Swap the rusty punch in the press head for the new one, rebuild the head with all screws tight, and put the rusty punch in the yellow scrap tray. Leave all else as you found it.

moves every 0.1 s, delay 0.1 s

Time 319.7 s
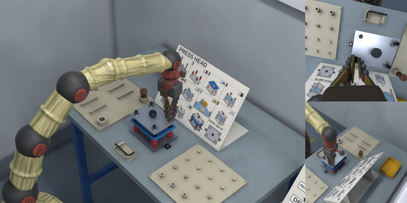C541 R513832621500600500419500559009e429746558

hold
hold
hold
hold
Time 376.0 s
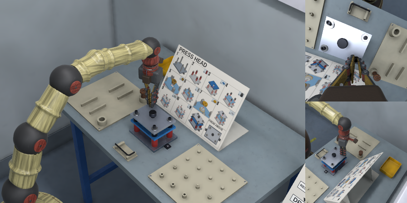C541 R493833643500600500410500543013e422746567

R500498499
hold
hold
hold
R499498499500476500500
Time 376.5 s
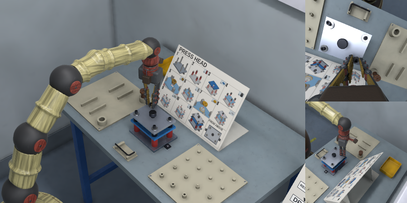C541 R493833643500600500410500543021e422746567

R499498499500452500500
R500498499501443500500
R500498499501442501500
R500498498500442500500
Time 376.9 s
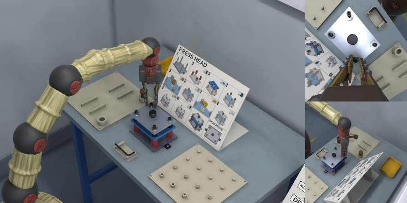C541 R493833643500600500401500488021e422746567

R500499498500442500500
R500498499500442500500
R500498499500442500500
R500499499500442500500
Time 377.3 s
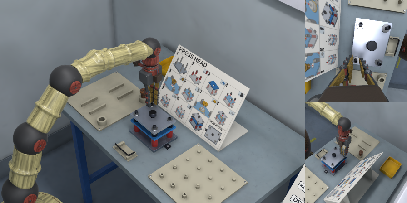C541 R493833643500600500445500416021e422746567

R500499498500441500500
R500498499500441500500
R500498499500442500500
R500498499500442500500
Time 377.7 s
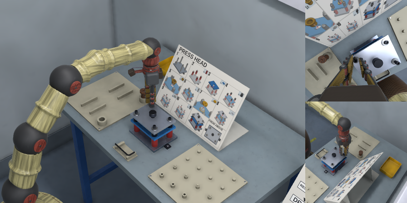C541 R493833643500600500530500405021e422746567

R500499499500442500500
R500498499500442500500
R499498499500442500500
R499498499500442500500
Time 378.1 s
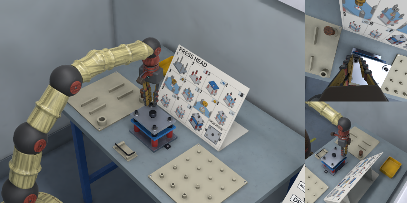C541 R493833643500600500592500461021e422746567

R499499500500442500500
R500499500500442500500
R500499499500442500500
R499498499500442500500
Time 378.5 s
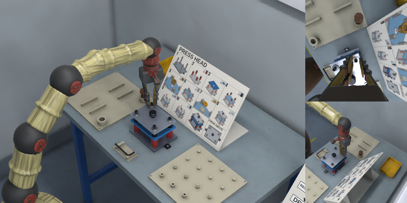C541 R493833643500600500589500546021e423746567

R499498499500442500500
R499498499500442500500
R499498499500442500487
R499498499500442500500
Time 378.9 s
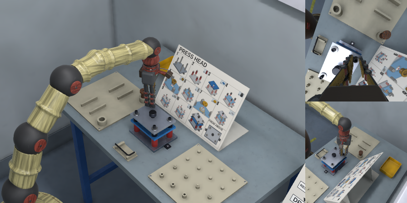C541 R493833643500600500522500598021e422746567

R499498499500446500500
R499499498501466500500
hold
R500498499500498500500
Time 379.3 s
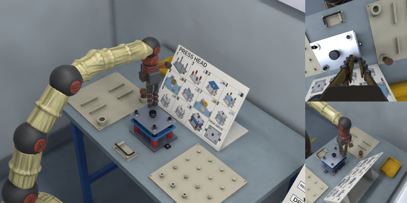C541 R493833643500600500452500588015e422746567

R500498499500500500495
hold
hold
R500498499500524500504
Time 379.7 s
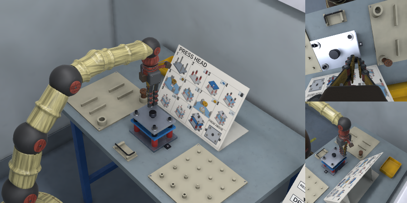C541 R493833643500600500450500587010e422746567

R500498499500548500500
R500498499500557500500
R500498498500558500500
R500498498500558500500
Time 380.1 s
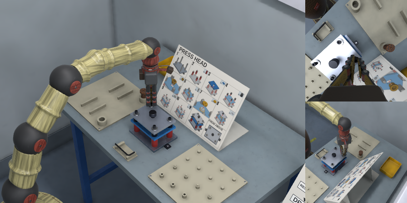C541 R493833644500600500505500600010e422746567

R500498498500558500500
R500498498500558500500
R500498498500558500500
R500498498500558500500
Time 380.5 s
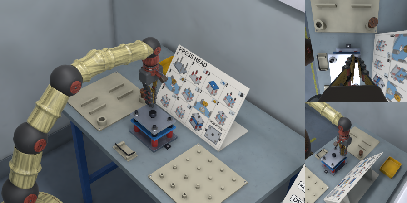C541 R493833643500600500580500561010e422746567

R499498498500558500500
R499498498500558500500
R499498498500558500500
R499498498500558500500
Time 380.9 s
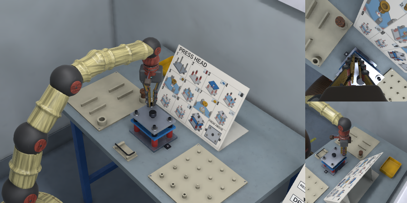C541 R494833643500600500598500478010e422746567

R499498498500558500500
R499498498500558500500
R499498498500558500500
R499498499500558500500
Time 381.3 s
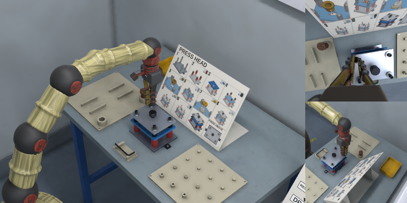C541 R493833643500600500546500411010e422746567

R499498499500558500500
R499498499500557500500
R499498499500557499500
R499498499500558499500
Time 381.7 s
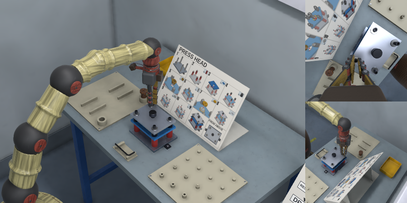C541 R493833643500600500462500408010e423746567

R499498499500558500500
R499498499500558500500
R499498499500558500500
R500498499500558500500
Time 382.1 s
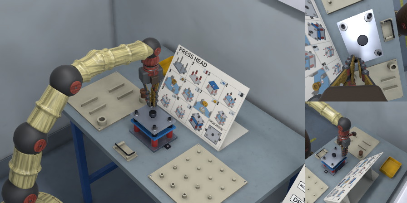C541 R493833643500600500405500469010e422746567

R500498499500554500511
R500498499500535500500
R500498499500514500500
hold
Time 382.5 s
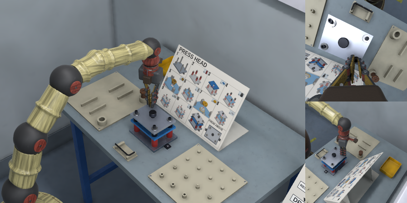C541 R493833643500600500409500541010e422746567

hold
R499499499500500500500
hold
hold
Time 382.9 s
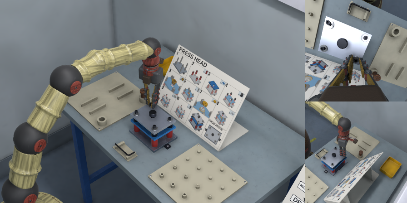C541 R493833643500600500410500543021e422746567

hold
R500499499500476500500
R500499499500452500500
R499498498500442500500
R499498498500442500500
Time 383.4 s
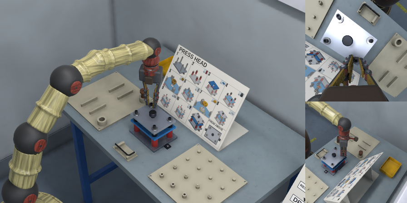C541 R493833643500600500400500510021e423747567

R500498498500442500500
R500499499500442500500
R500499499500442500500
R500498499500442500500
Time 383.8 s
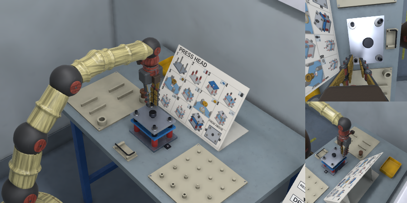C541 R493833643500600500429500430021e422746567

R500498498500442500500
R500498498500442501500
R500499499500442501500
R500499500500442500500
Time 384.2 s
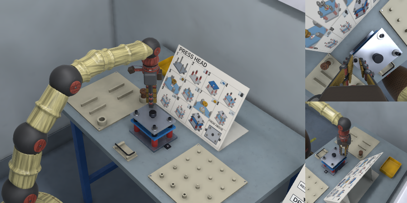C541 R493833643500600500508500400021e422746567

R500498499500442500500
R500498499500442500500
R500498499500442500500
R499499499500441500500
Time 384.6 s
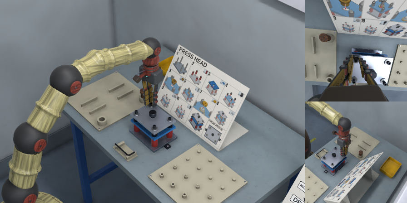C541 R493833643500600500581500442021e422746567

R499498499500442501500
R500498499500442501500
R500498500500442500500
R499499499501442500500
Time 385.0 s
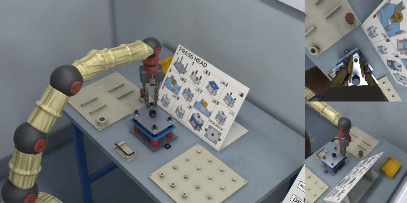C541 R493833643500600500597500525021e423747567

R499498499501442500500
R500498499500442500500
R499498499500442500500
R499499499500442500479
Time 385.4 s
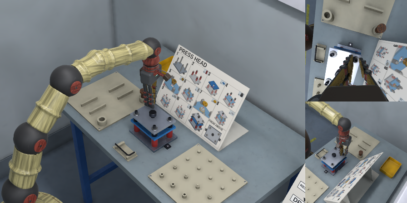C541 R493833643500600500543500590021e423747567

R499498499500442500500
R499498499500446500500
R499499499500466500500
R499499499501488500500
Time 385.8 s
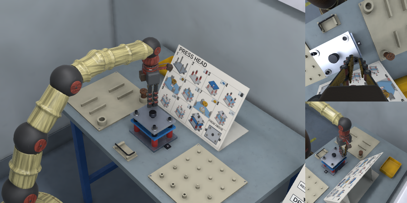C541 R493833643500600500460500592016e422747567

hold
R500498499500500500500
hold
hold
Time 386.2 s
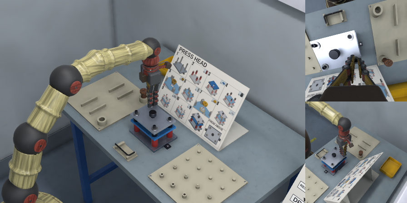C541 R493833643500600500450500587010e422746567

R500498499500524500500
R500498499500547500500
R500498499500555500500
R500498499500555499500
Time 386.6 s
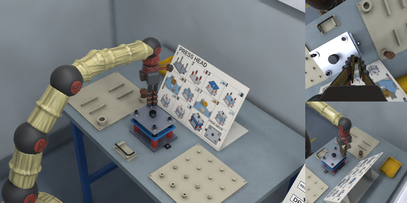C541 R493833643500600500483500599010e423747567

R500498498500556499500
R500498498500556500500
R500498498500556500500
R499498498500556500500
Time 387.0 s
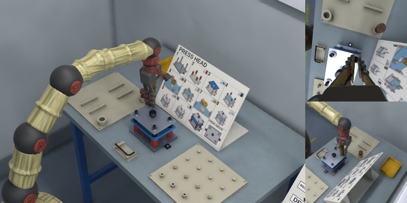C541 R493833643500600500562500579010e423746567

R499498498500555500500
R499498498500555500500
R499498499500556500500
R499498499500556500500
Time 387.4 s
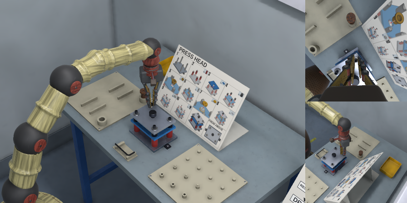C541 R493833643500600500600500507010e422746567

R499498499500556500500
R499498499500556500500
R499498499500556500500
R499498499500556500500
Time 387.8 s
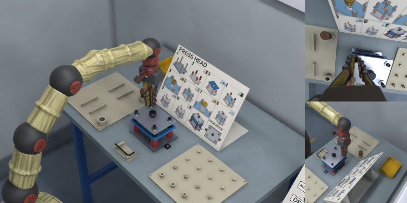C541 R493833643501600500572500430010e422746567

R499498499500556500500
R499499499500556500500
R499499499501556500500
R499499499501552500500
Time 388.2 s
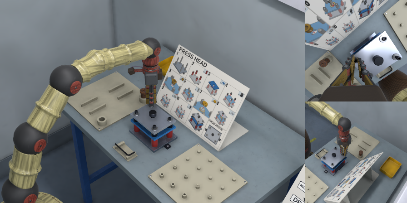C541 R493833643500600500497500400010e422746567

R499499499500533500500
hold
R499499499500502500500
hold
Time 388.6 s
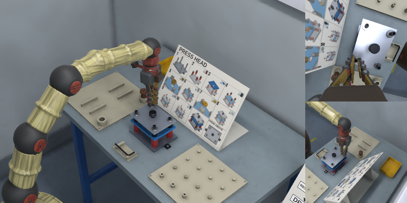C541 R493833643500600500449500414010e422746567

R499499499500500500515
hold
hold
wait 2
R500498499
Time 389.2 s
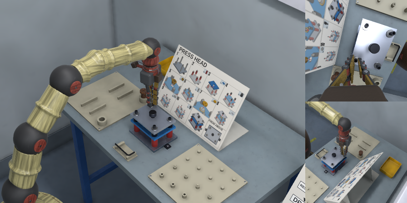C541 R493833643500600500449500414015e422746567

hold
hold
hold
hold
R500493499501479500500
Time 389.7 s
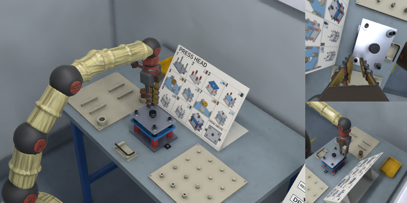C541 R493833643500600500449500414025e422746567

R500488499501458500500
R499486498500450500500
R497487497499449500500
R495489496500448500500
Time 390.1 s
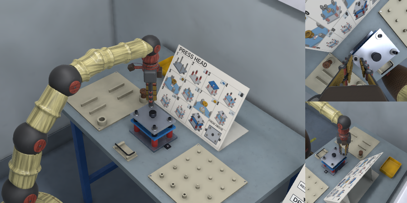C541 R493829643500600500506500400025e422746566

R494490494500448500500
R493492492500449500500
R492493492500449501500
R491495492500449501500
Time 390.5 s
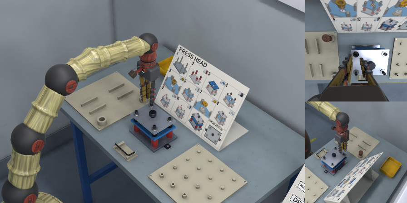C541 R490826641500600500574500433025e419743564

R491497492500449500500
R491497492500448500500
R490497492500448500500
R491498492500449500500
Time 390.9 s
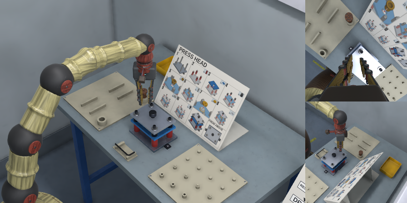C541 R487825637500600500600500504025e416741561

R491499491500449500500
R491499491500449500500
R490498491500449500500
R490499492500448500500
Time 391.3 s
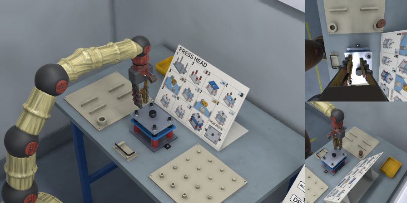C541 R483825634500600500569500572025e413738557

R491499492500448500500
R491500491500449500500
R492501491500449500500
R493504493500451501500
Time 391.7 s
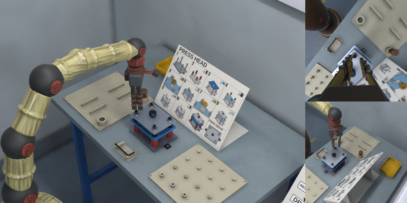C541 R479826631500600500498500600025e410736554

R496505496500456500500
R498504498500473500500
R499500498
R500498498500499500500
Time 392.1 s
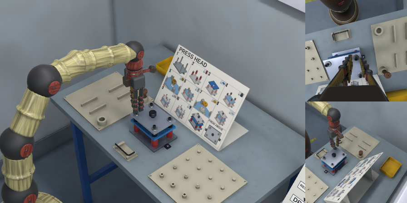C541 R477828630500600500449500586025e409736553

hold
R499499499
R499503499
R499507500
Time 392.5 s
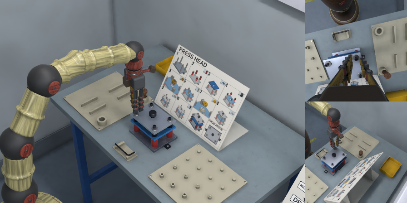C541 R477828629500600500449500586025e408736553

R500508500
R500506499
R500503498
hold
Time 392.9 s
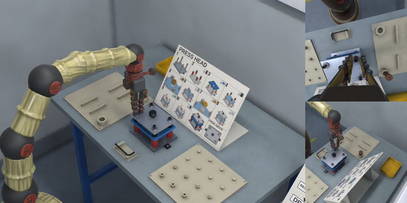C541 R477832630500600500449500586025e409736554

hold
R499498499500500500483
hold
hold
hold
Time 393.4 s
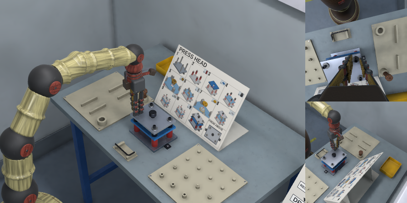C541 R477832630500600500449500586025e409736554

hold
hold
hold
hold
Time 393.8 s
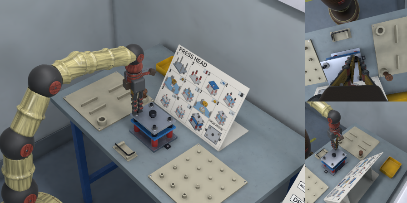C541 R477832630500600500449500586010e409736554

hold
R500499498500500500497
hold
hold
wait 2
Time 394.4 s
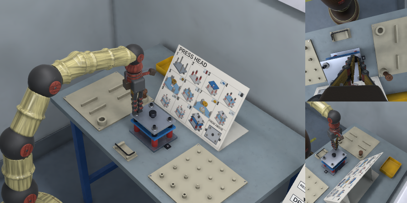C541 R477832630500600500449500586009e409736554

hold
hold
R500499498500524500500
R500499498500548500500
R500499498500557500500
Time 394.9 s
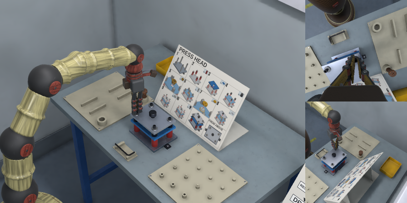C541 R477832630500600500471500596009e409736554

R500499498500558500500
R500499498500559500500
R500499498500559500500
R500499498500558500500
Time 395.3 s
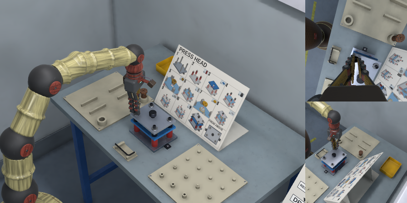C541 R477832630500600500555499584009e409736554

R500499498500558500500
R500499498500558500500
R500499498500558500500
R499499498500558501500
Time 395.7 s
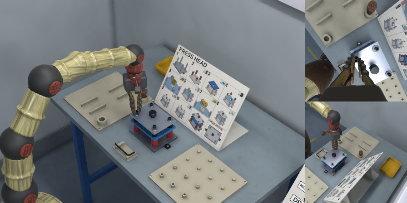C541 R478832630501600500599499512009e409736553

R499499498500558501500
R499499498500558500500
R499499498500558500500
R499499498500558500500
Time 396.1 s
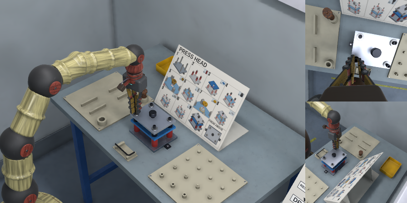C541 R478832629500600500573500432009e409736553

R499499498500558500500
R499499498500558500500
R499499499500558500500
R499499499500558500500
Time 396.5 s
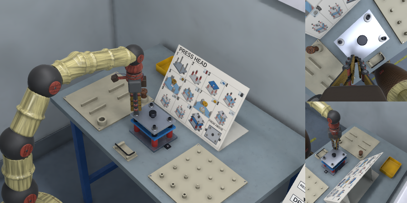C541 R477832629500600500495500400009e409736553

R499499499500558500500
R499499499500557500500
R500499499500557500500
R500499499500558500500
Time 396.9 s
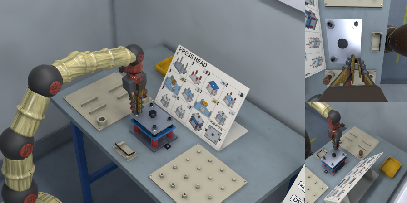C541 R477832629500600500421500439009e409736554

R500499499500558500500
R500499499500558500500
R500499499500554500512
R500499499500535500500
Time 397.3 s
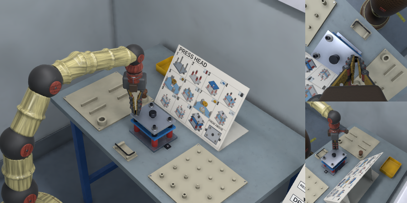C541 R477832630500600500402500521009e409736554

R500499498500514500500
hold
R500499498500501500500
hold
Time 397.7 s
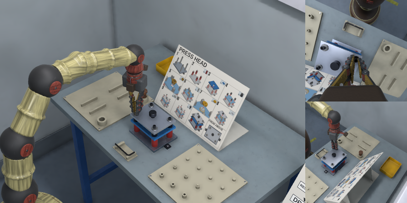C541 R477832630500600500409500542014e409736554

hold
hold
hold
R499498499500475500500
R499499499500451500500
